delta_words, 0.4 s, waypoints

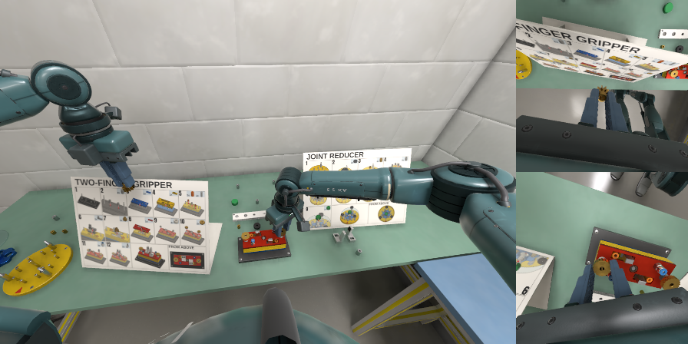R 79 497 327, 0 100 1, -81 0 -59, 26. L -316 267 306, 0 100 0, 100 0 -9, 12. Base. Head 5 38. Camera 596, 0 62 79, 100 0 0

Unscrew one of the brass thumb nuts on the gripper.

R down 1 ccw 56 close 26 L right 0 close 12 B500500500
